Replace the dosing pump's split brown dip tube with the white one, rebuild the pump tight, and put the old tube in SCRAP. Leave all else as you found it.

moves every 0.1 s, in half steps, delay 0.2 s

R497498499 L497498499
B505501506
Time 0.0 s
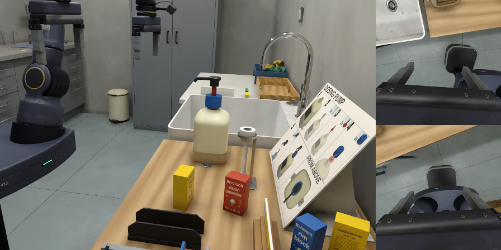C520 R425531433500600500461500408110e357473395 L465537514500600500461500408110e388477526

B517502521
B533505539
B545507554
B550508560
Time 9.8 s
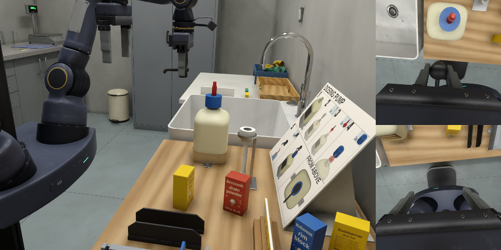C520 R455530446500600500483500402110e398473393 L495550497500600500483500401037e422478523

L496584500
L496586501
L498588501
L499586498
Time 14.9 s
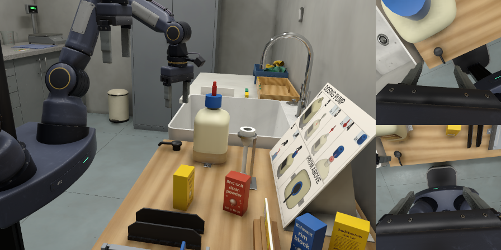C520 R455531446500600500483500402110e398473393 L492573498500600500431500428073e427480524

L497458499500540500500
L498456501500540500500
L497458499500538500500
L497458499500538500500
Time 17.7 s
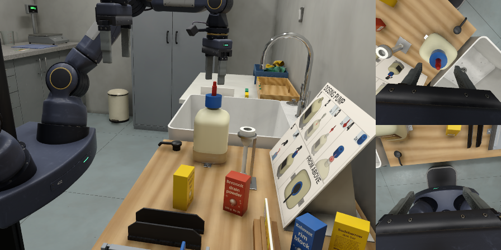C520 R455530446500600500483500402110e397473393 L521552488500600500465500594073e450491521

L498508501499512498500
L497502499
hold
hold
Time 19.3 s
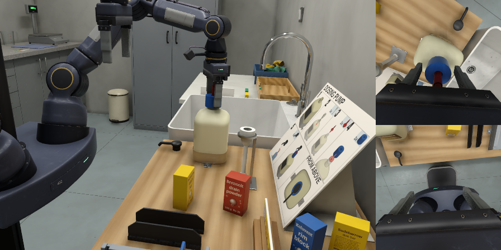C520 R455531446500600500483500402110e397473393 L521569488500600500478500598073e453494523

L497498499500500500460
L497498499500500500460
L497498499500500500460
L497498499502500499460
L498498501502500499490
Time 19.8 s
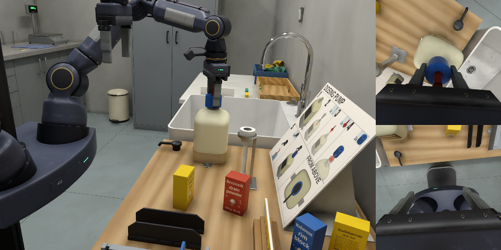C520 R455531446500600500483500402110e397473393 L521569488500600500478500598051e453494523

L498498501500500500490
L498498501500500500490
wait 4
L498498501500494500500
L498498501500486500500
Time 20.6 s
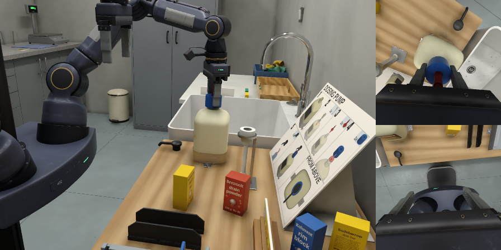C520 R455530446500600500483500402110e397473393 L521569488500600500478500598051e453494523

L498498501500478500500
L498498501500474500500
L498498501500468500500
L498498501500464500500
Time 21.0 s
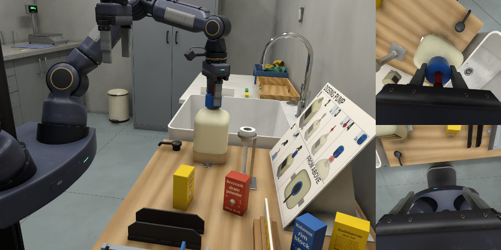C520 R455530446500600500483500402110e397473393 L521569488500600500469500595051e453494523

L498498501500462500500
L498498501500460500500
L498498501500460500500
L498496501500460500500
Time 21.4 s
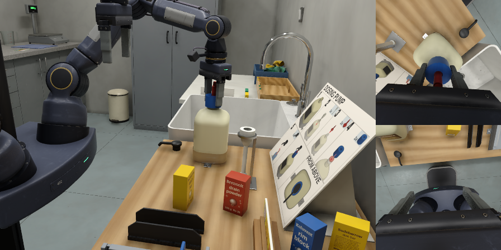C520 R455530446500600500483500402110e397473393 L521569488500600500447500585051e452493522

L498496501500460500500
L498496501500460500500
L498496501500460500500
L498498501500460500500
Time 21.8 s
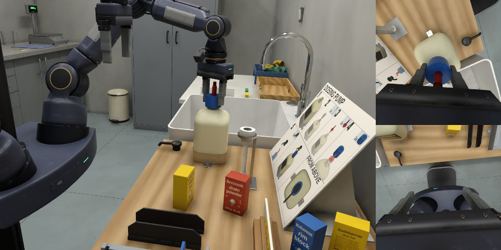C520 R455531446500600500483500402110e397473393 L521569488500600500425500566051e452492520

L498498501500462500500
L496498501500462500500
L496498501500460500500
L498498501500460500500
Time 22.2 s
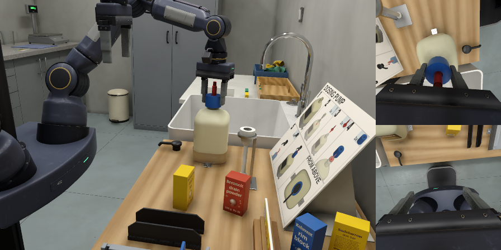C520 R455530446500600500483500402110e397473393 L521569488500600500410500543051e452491519

L498498501500460500500
L498498501500460500500
L496498501500462500500
L496498501500460500500
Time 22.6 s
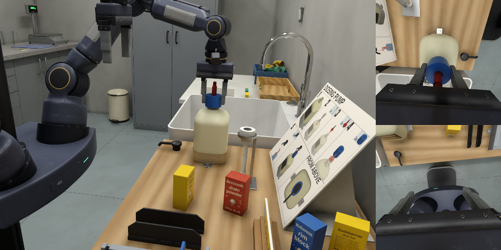C520 R455530446500600500483500402110e397473393 L521569488500600500401500516051e451491518

L496498501500462500500
L496498501500464500500
L496498501500476500500
hold
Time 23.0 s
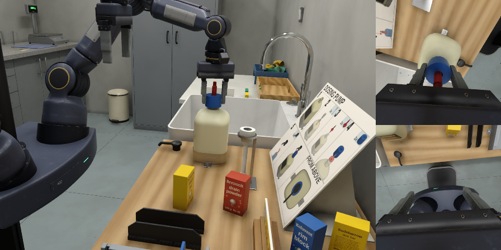C520 R455531446500600500483500402110e397473393 L521569488500600500401500489051e451490516

hold
L496498501500484500500
L496498501500468500500
L496496501502462499500
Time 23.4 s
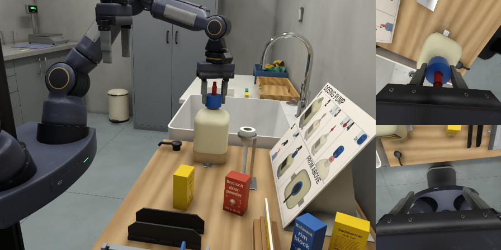C520 R455531446500600500483500402110e397473393 L521569488500600500402500480051e451490516

L496496501502460499500
L496496501500460500500
L496496501500460500500
L496496501502460499500
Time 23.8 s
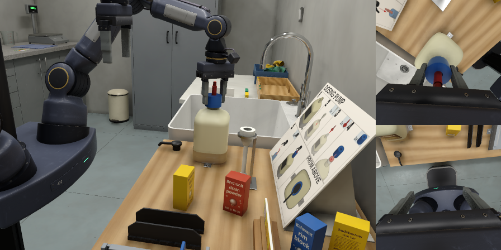C520 R455531446500600500483500402110e397473393 L521569488500600500411500454051e450489514

L496496501502460499500
L496496501502460499500
L496496501502460499500
L496494501502460499500
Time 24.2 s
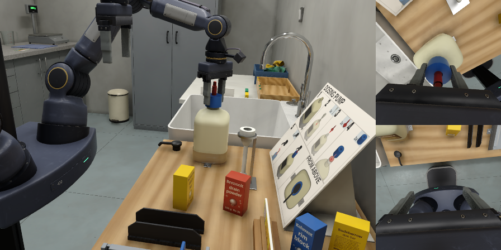C520 R455530446500600500483500402110e397473393 L521569488500600500428500431051e450489513

L496494501502460499500
L496494500502460499500
L496494500502460499500
L496494500502462499500
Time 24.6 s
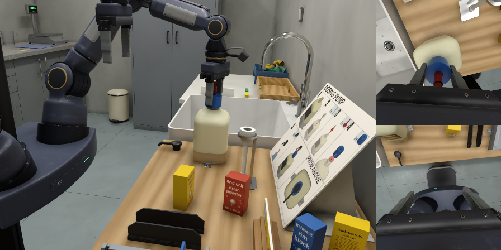C520 R455531446500600500483500402110e397473393 L521569488500600500450499413051e450488512

L496494500502462499500
L496494500502460499500
L496494500502460499500
L496494500502460499500
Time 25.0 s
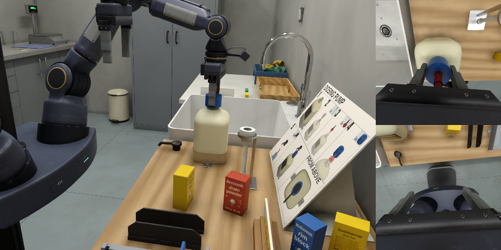C520 R455530446500600500483500402110e397473393 L521569488500600499476499403051e449488510

L496494500502460499500
L496492500502460499500
L496492500502462499500
L496492500502474499500
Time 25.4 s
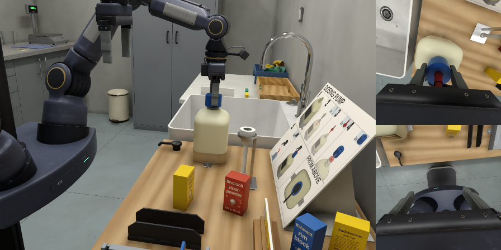C520 R455531446500600500483500402110e397473393 L522569488500600499504499400051e449487509

hold
hold
L496492500502484499500
L496492500502468499500
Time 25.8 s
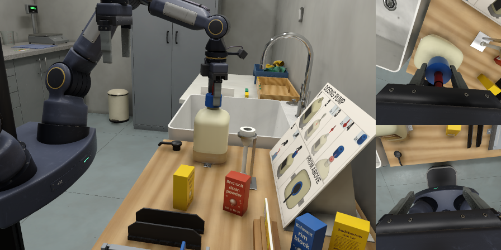C520 R455531446500600500483500402110e397473393 L522569488500600500519500402051e449487508

L496492500502462499500
L496492500500460500500
L496492500500460500500
L496492500500460500500
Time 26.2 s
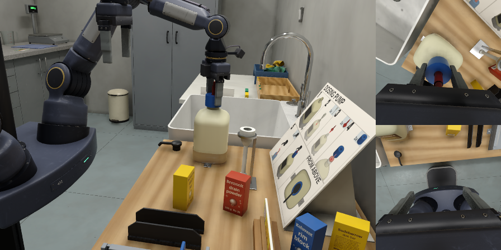C520 R455530446500600500483500402110e397473393 L522569488501600500539500408051e448487507

L495492498500460500500
L495492498500460500500
L495492498500460500500
L495492498500460500500
